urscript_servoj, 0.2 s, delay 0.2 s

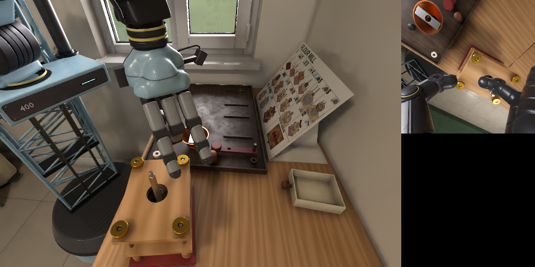R joints -26 23 -24 109 12 49 22, 658 70 1096, 1 0 -100, 90 -44 1, 38, tips 0 -32 158, 30 123 159, 0 29 160, -30 122 159. Torso joints 553. Camera 912 -141 1364, -46 60 -66, 81 59 -3
servoj([-0.4613, 0.4038, -0.4239, 1.9102, 0.2140, 0.8608, 0.3827])
rq_move(191)
set_thumb([0.000, -0.032, 0.158])
set_index([0.030, 0.123, 0.159])
set_middle([0.000, 0.029, 0.160])
set_ring([-0.030, 0.122, 0.159])
set_torso([0.553])

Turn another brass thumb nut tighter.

servoj([-0.3905, 0.4228, -0.3408, 1.8673, 0.1894, 0.8740, 0.0948])
set_thumb([0.000, -0.032, 0.157])
set_index([0.030, 0.125, 0.157])
set_middle([0.000, 0.029, 0.159])
set_ring([-0.030, 0.125, 0.156])
